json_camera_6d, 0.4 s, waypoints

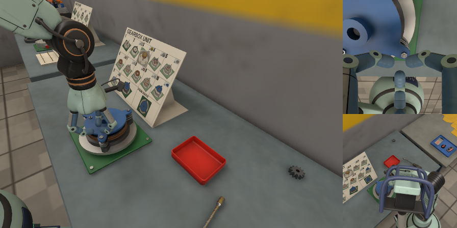R -211 47 500, -3 78 62, 16 62 -77, 20, tips 0 -18 132, 16 9 133, -16 9 133. Base. Camera 465, 3 -78 -62
{"arm": {"position": [-0.211, 0.047, 0.500], "rotation": [0.986, -0.075, 0.147, 0.162, 0.619, -0.768], "gripper": 0.020, "thumb": [0.000, -0.018, 0.132], "index": [0.016, 0.009, 0.133], "middle": [-0.016, 0.009, 0.133]}, "base": [0.000, 0.000, 0.000]}

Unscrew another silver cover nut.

{"arm": {"position": [-0.205, 0.067, 0.511], "rotation": [0.936, 0.245, -0.254, -0.351, 0.575, -0.739], "gripper": 0.021, "thumb": [0.000, -0.018, 0.133], "index": [0.016, 0.009, 0.133], "middle": [-0.016, 0.009, 0.133]}, "base": [0.000, 0.000, 0.000]}
